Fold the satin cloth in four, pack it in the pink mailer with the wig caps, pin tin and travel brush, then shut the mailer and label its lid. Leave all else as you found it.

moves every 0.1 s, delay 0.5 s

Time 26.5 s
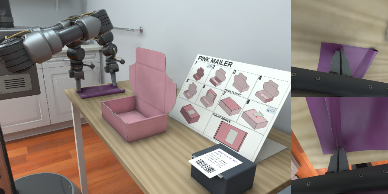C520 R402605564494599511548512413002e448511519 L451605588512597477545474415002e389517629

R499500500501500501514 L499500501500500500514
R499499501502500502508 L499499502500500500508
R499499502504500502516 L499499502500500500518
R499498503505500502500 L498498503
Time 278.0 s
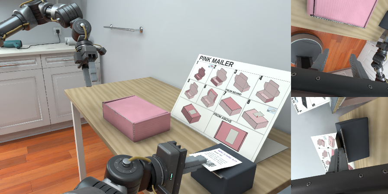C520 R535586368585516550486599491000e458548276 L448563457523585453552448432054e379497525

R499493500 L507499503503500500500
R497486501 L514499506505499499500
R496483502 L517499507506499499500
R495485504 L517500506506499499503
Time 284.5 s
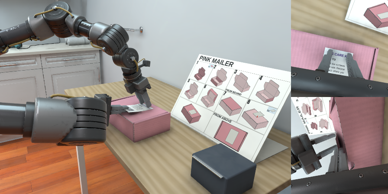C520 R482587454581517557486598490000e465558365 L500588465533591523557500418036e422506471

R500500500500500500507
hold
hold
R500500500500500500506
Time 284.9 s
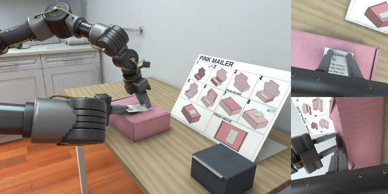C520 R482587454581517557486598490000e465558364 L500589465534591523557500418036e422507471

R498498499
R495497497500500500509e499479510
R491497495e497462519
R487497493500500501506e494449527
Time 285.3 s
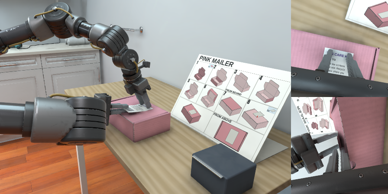C520 R482587454581517557486598490004e465558365 L500589465534591523557500418036e422507471

R483495490e487439531
R483492486499501501514e488443522
R485490479498503501500e495457504 L500504500
R488490473497505504516e503472489
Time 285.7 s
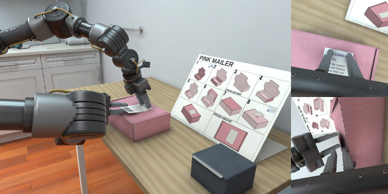C520 R481586453581517557486599490016e465554367 L500589465534591524557500418036e422507471

R493486472497506504500e509482480
R497487473498506504510e511489476
R501488474499504503500e511490474
R505488474499501502510e511488471
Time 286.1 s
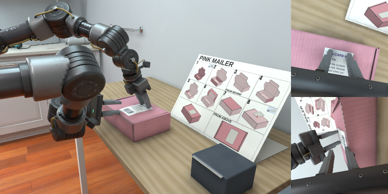C520 R474583449580517557486599490035e461531378 L500589465534591523557500418036e422507471

R509489472e512488465
R512490471500500500510e513492458
R514490469e513494452
R517490467500500500510e512497446
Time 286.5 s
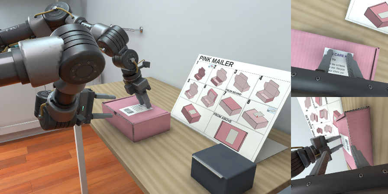C520 R470579438583523550480597488060e463522372 L500589465534591524557500418036e422507471

R519491466e510500441
R522493464500500500510e508503435
R525494461e504508427
R526496462e499514427
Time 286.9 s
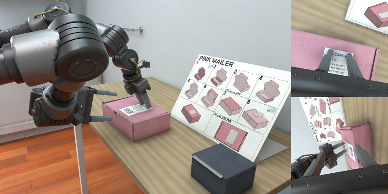C520 R474573425584524549479597488080e470517352 L500589465534591524557500418036e422507471

R518498475e497512451
Re498505481
R501500501
hold
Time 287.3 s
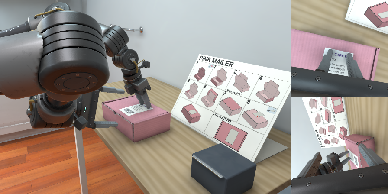C520 R482570410584524549479597488100e473518326 L500589465534591523557500418036e422507471

hold
hold
hold
R501501501
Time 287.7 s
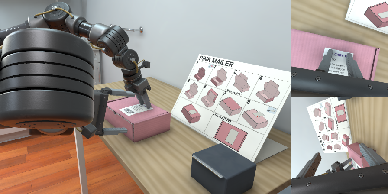C520 R488569401584524549479597488100e472521313 L500589465534591524557500418036e422507471

hold
hold
hold
R496507510499499501482e503513507
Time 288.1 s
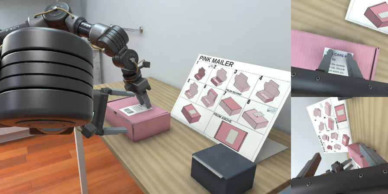C520 R488569402584524549479597488100e472521313 L500589465534591524557500418036e422507471

R491513519499498502464e506525514
R489516523499498503500e506532516
R489515522499498502460e504531516
R490515522498498502466e503527518
R491515523498498502462e502523520
R491515522499497503500e501519520
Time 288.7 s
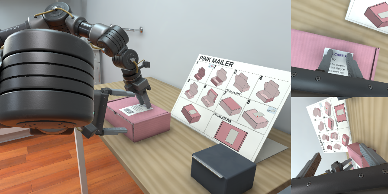C520 R487571404583526550478597487099e473526316 L500589465534591524557500418036e422507471

R491516522499497503474e500520519
R493516520498498502500e499524516
R495516520499498502496e498524516
R496517522e498518519
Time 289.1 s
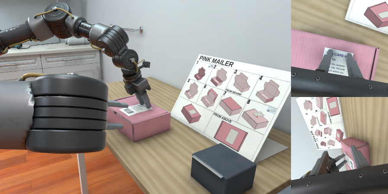C520 R483576412581529551476596484050e475536321 L500589465534591524557500418036e422507471

R497517523e498510523
R497517523e497505525
R497517522499500500494e496509524
R500514519
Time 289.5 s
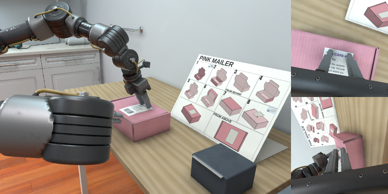C520 R479583422578533553473594481006e474547331 L500589465534591524557500418036e422507471

R502512516
R505508512
R507505509
R507502505
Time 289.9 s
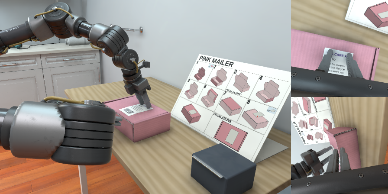C520 R477590430577534554472594481006e473550338 L500589465534591523557500418036e422507471

R504502503
R504502503
hold
hold
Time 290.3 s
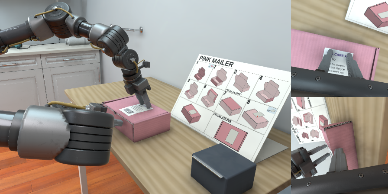C520 R478595437577534554472594480000e471558343 L500589465534591523557500418036e422507471

R502502501
hold
hold
R497501498
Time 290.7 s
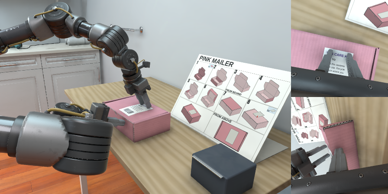C520 R480595438577534554472594480000e471559343 L500589465534591524557500418036e422507471

R492499494500500500514 L500503500
R490495487500500500513 L500498501
R492491480500500500525 L499494500
R496488473 L492490496
R499485469500500501528 L484490489
R502485471 L480496487
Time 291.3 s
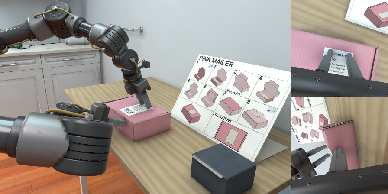C520 R479595438577534554472594480000e471559343 L500589465534591524557500418036e422507471

R505487475500500500532e503484475 L483503488
R507488477e502483476 L489508492
R508488476500500500520e501487473 L495510497
R508488474e499494468 L499509499
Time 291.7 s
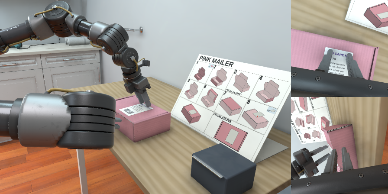C520 R476592431577534554472594480013e474546342 L499587465533591523557500418036e421505472

R509489474500500500520e498502463 L500506499
R511488474e496507461 L500503499
R512489475500500500520e495512466
R512491480e495519476 L500500500
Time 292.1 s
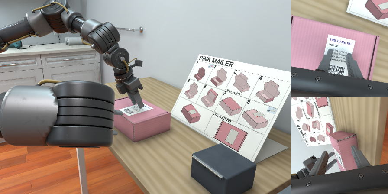C520 R478585418577534554472594481066e475538328 L492587460534591523557500418036e420503474

R512493485e496525489 L501497500
R512493487e497528501 L501495500
R510495490e500522507 L495492497
R506499495e500511505 L487491492
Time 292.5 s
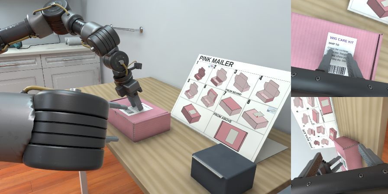C520 R481581409577534554472594480093e474539316 L492589460534591524557500418036e420504474

Re501503502 L482494489
L481501488
L485507491
L492509495
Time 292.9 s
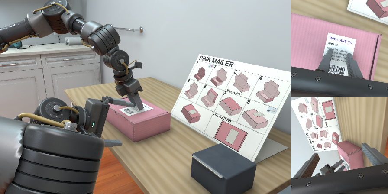C520 R486578401576535554471594480110e472549310 L492588460533591523557500418036e420503474

L498508498
L499507499
L500504499
hold
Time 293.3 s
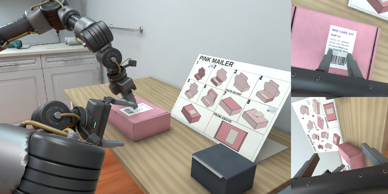C520 R487577400577534554472594481110e472552312 L486586456534591523557500418036e419499475

hold
L500496500
L499487500500500500524
L496471501
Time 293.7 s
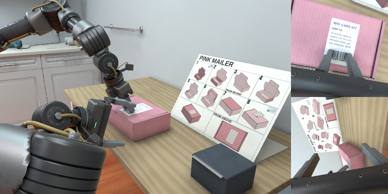C520 R487577400577534554472594481110e472552312 L484589455534591523557500418036e419501475

L491460502500500500536
L488458505
L488463507500500501525
L489468509e483478506
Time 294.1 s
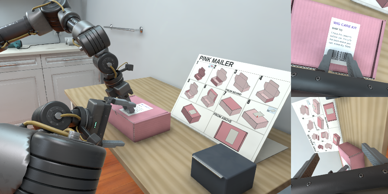C520 R487577400577534554472594481110e472552312 L484589455533591523557500418036e419501475

L490469510500500500512e482479506
L490472510e483481507
L489475511500500500513e483481506
L489481513e485484508
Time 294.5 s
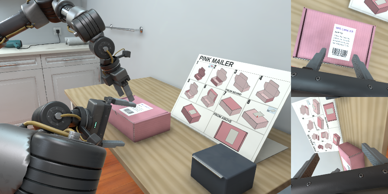C520 R487577400577534554472594481110e472552312 L481575455534591524557500418072e414491477

L490485513e487489510
L494492509e492494507
hold
hold
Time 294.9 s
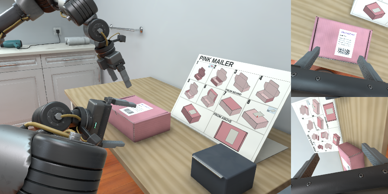C520 R487577400577534554472594481110e472552312 L477562459534591524557500418097e407483480

hold
L500499500
hold
hold
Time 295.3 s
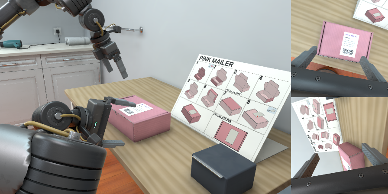C520 R487577400577534554472594481110e472552312 L473555464534591523557500418110e402478483

L500500500
hold
hold
hold
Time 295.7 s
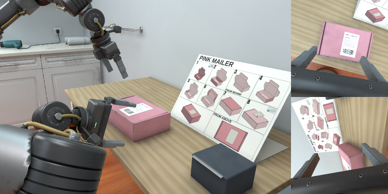C520 R487577400577534554472594481110e472552312 L473555464534591524557500418110e401478483

hold
hold
hold
hold
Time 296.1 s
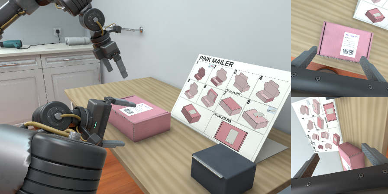C520 R487577400577534554472594481110e472552312 L473555464534591524557500418110e401478483

hold
hold
hold
hold
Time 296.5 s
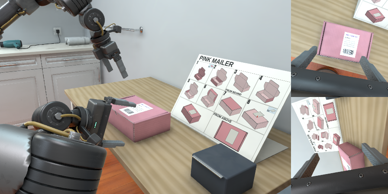C520 R487577400577534554472594481110e472552312 L473555464534591524557500418110e401478483

done
